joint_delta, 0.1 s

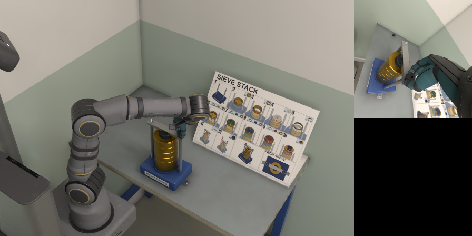R joints 68 1 27 99 36 85 -99, 373 -144 241, -1 0 -100, 60 80 -1, 18, tips 12 24 104, 18 54 104, 3 55 104. Torso joints 427. Base. Camera -506 -713 1207, 63 42 -65, 56 -83 1

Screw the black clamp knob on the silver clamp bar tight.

R547309508662567294801485t504530487i499482492m500491497 B500500500
